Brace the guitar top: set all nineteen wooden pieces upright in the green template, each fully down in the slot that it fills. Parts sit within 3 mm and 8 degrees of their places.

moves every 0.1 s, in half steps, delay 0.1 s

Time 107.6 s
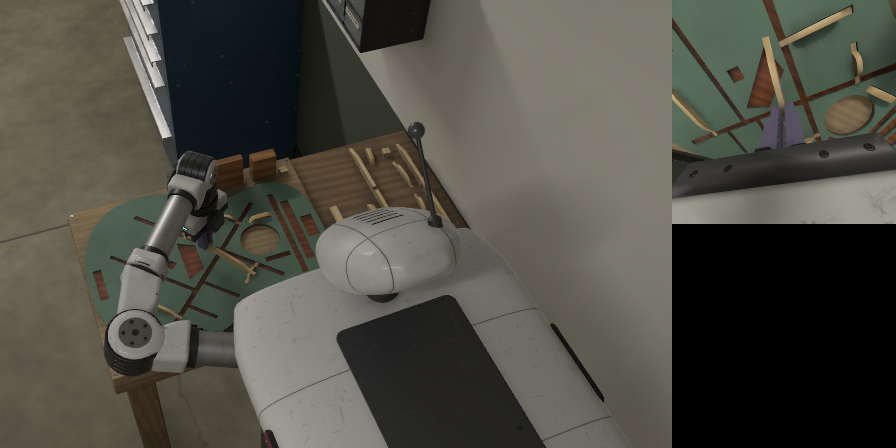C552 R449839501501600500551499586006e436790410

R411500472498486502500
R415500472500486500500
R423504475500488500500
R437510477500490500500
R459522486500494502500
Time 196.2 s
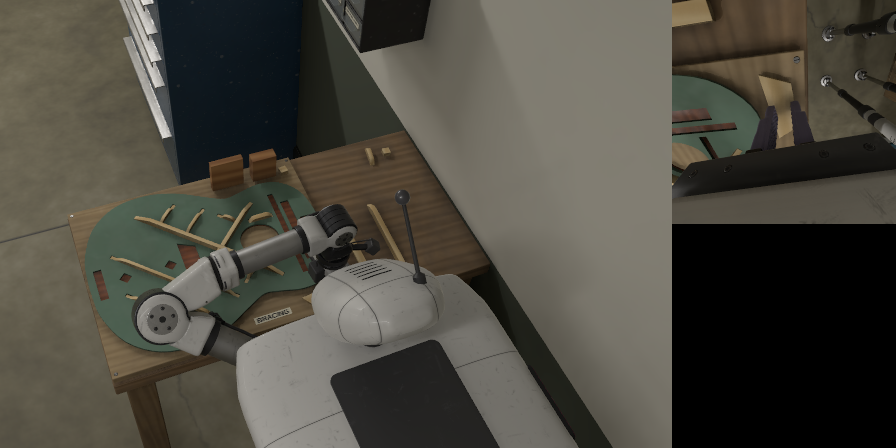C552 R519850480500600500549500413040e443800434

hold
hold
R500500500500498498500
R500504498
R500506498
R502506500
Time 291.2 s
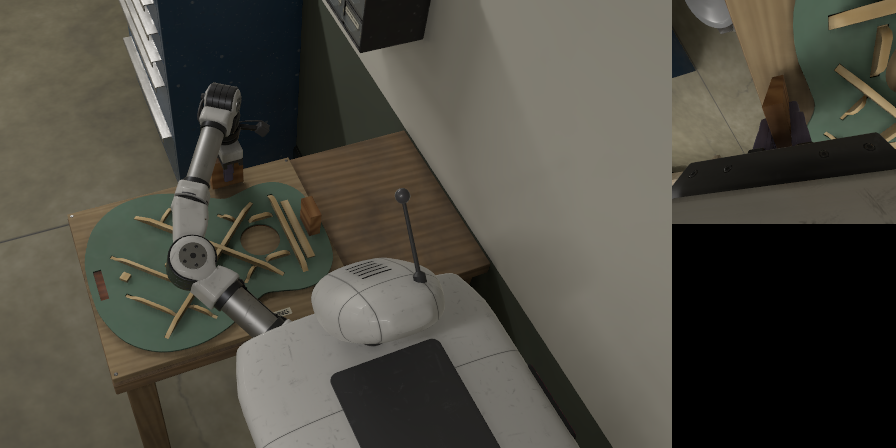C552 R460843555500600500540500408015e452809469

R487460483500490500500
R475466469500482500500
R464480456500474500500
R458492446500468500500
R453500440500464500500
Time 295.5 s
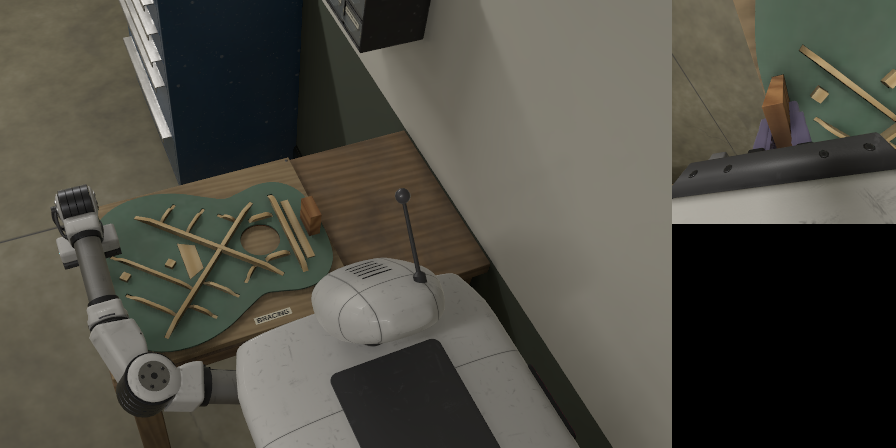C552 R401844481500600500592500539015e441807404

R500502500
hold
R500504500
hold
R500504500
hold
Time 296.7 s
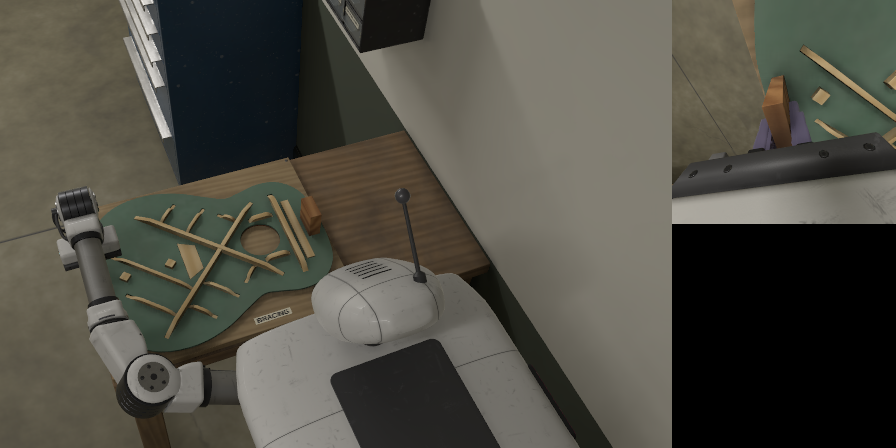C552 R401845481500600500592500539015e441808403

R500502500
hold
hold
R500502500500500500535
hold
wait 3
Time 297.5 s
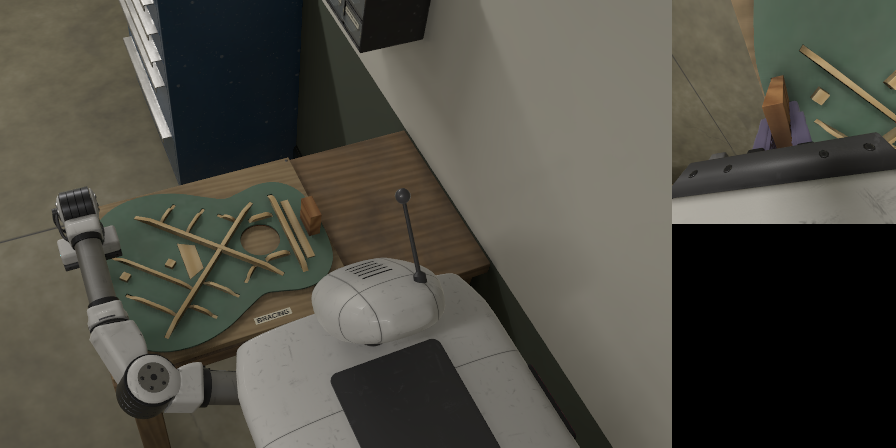C552 R401845481500600500592500539029e441808403

hold
hold
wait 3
R500498500
R500490500e500490502
R500476502e500476502
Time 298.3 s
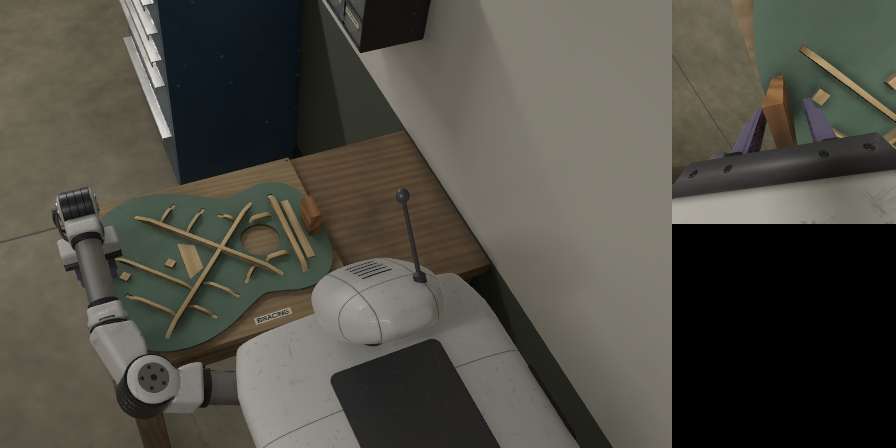C552 R401844481500600500592500539050e441807403

R500464500e500464502
R500456500e500460502
R500452500e500458502
R500452500e500456502
R500458500e500458500
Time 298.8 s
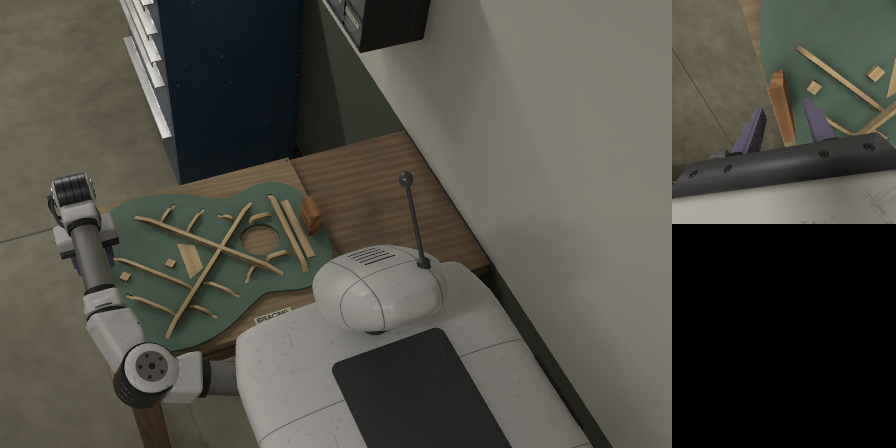C552 R401833481500600500592500539050e441796404

R500460500e500458500
R500460500e500458500
R500458500e500458500
R500458500e500458500
R500458500e500458500
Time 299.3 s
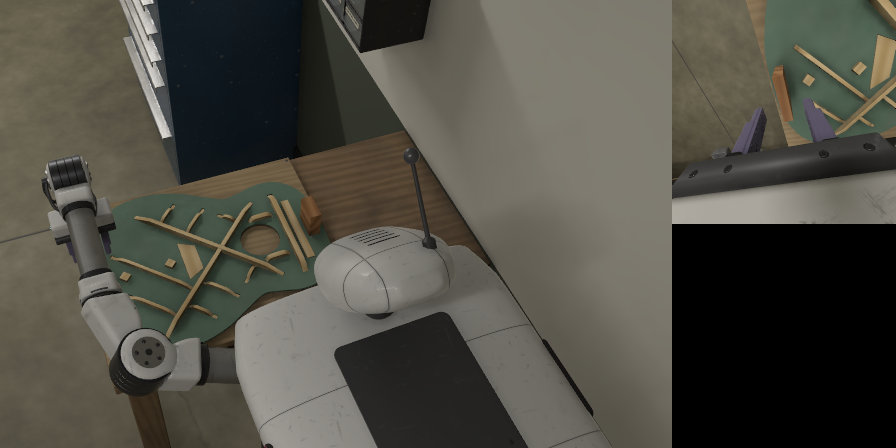C552 R401821481500600500592500539050e441785404

R500458500e500458500
R500460500e500460500
R500462500e500462500
R500462500e500462500
R500462500e500460500
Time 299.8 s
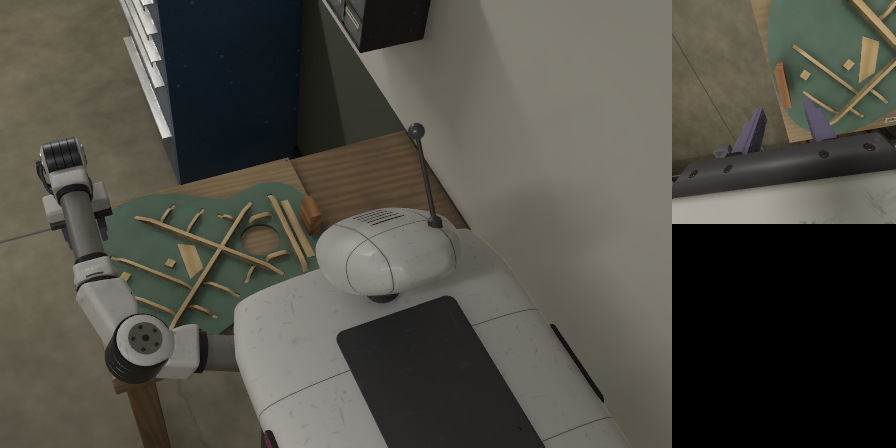C552 R401811481500600500592500539050e441774404

R500462500e500460500
R500466500e498464500
R500474500e498468498
R500486500e498480498
hold
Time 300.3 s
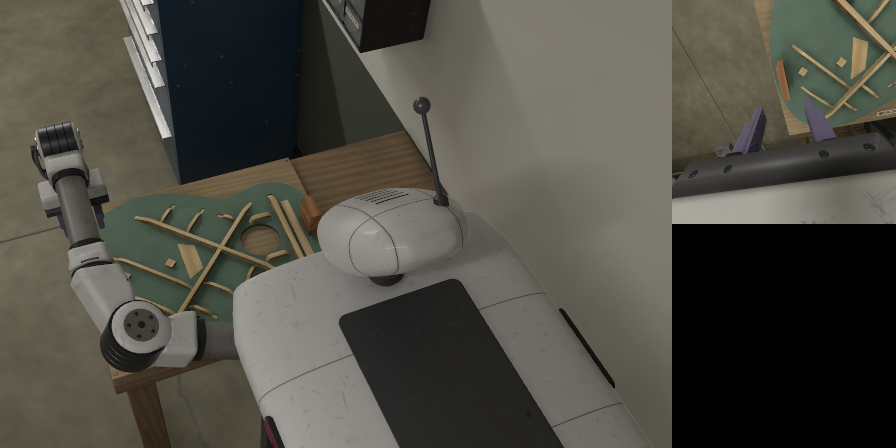C552 R401803481500600500592500539050e441765403

hold
R500500500
hold
R500498500500500500540
R504498502500500500540
R510496504500500500540
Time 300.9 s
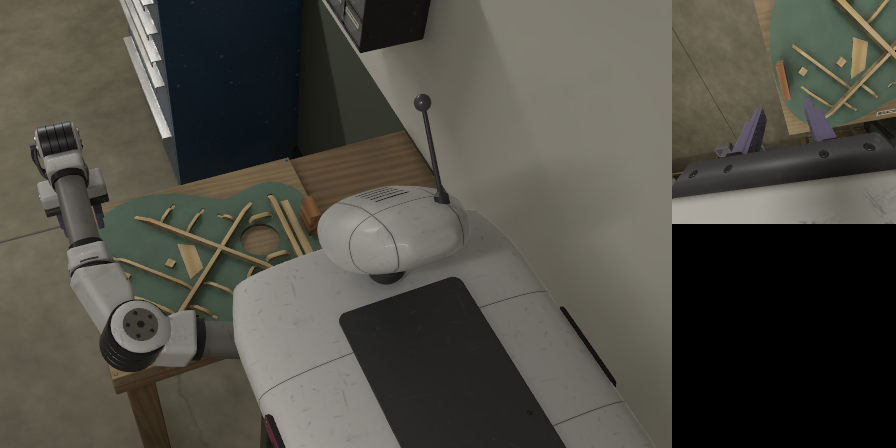C552 R401803481500600500592500539050e441766403

R520494507502500502540
R530490509504500502540
R543486514504500502540
R553484518504500502500
R563482525506500502500
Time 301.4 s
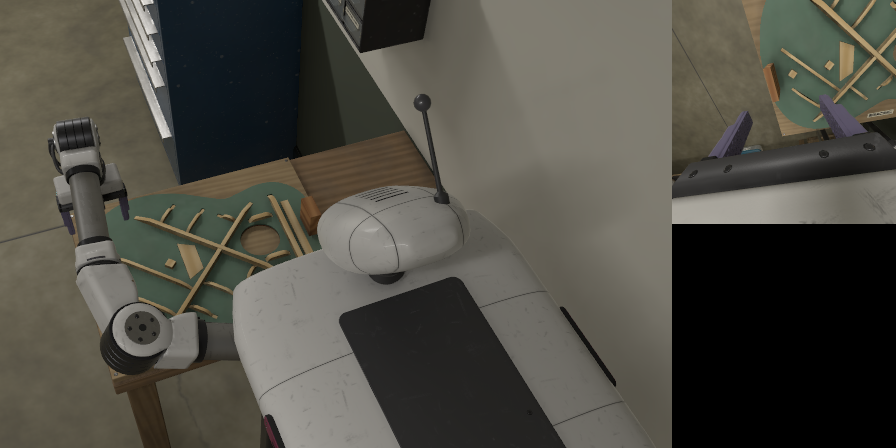C552 R411800484498600503592501539091e442764401

R575478527508500502500
R581476529508500502500
R583476532508500502500
R583476532508500502500
R585474532508500502500
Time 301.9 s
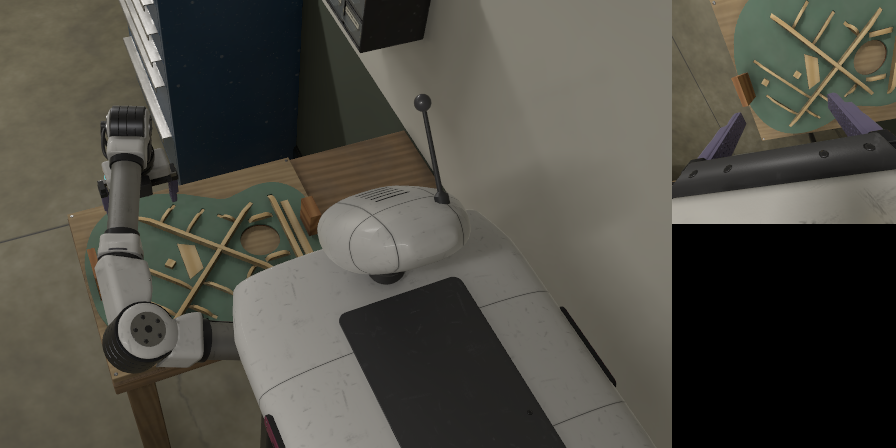C552 R435793493495599511592501540110e444759400

R583476532508500502500e499496514
R579476529508500502500e489510522
R569478527508498502500e493504522
R559480523506498502500
R549484518504500500500
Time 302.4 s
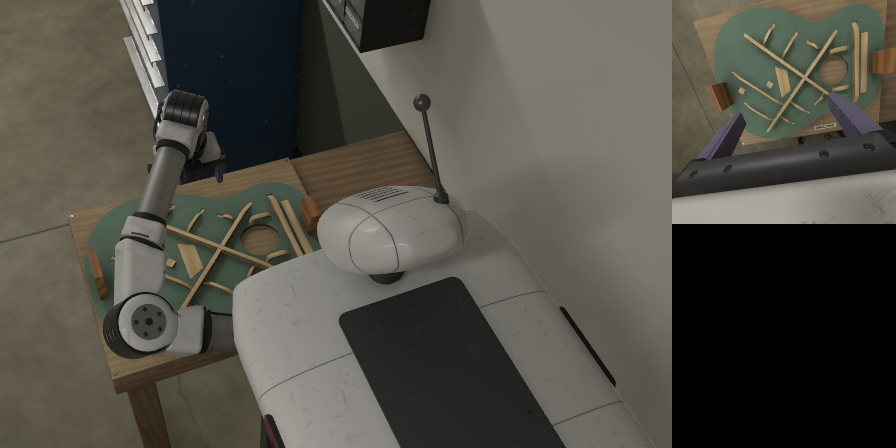C552 R452788499492598517591501541110e444757405

R539486514504500500500
R528492509
R518494507502502500500e493508512
R510498504e489514512
R504500502
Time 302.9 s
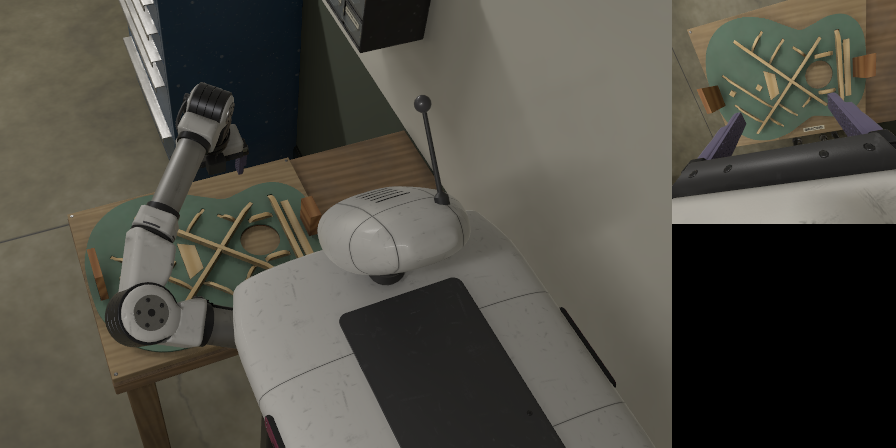C552 R459786502492598519592500540110e443757408

R500500500
hold
hold
hold
hold
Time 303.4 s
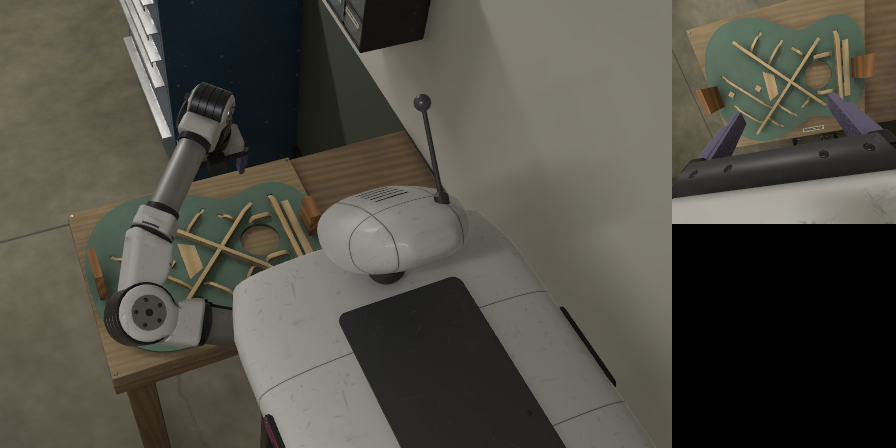C552 R459786502492598519592500540110e443757408

hold
hold
hold
hold
hold
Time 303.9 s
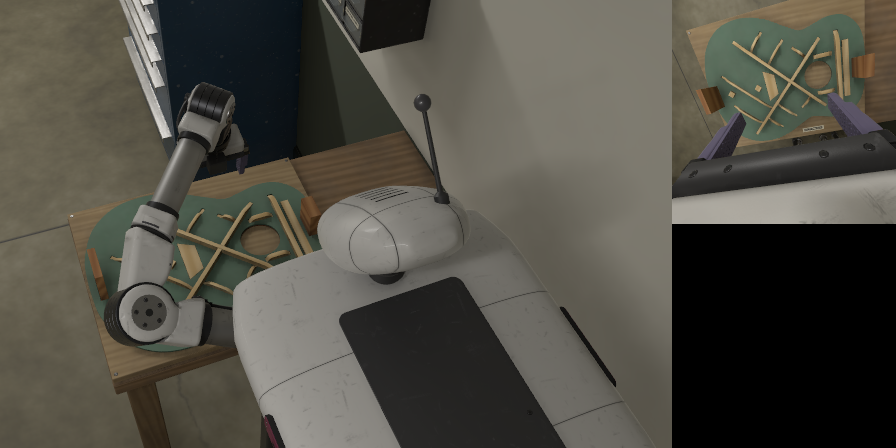C552 R459786502492598519592500540110e443757408

done
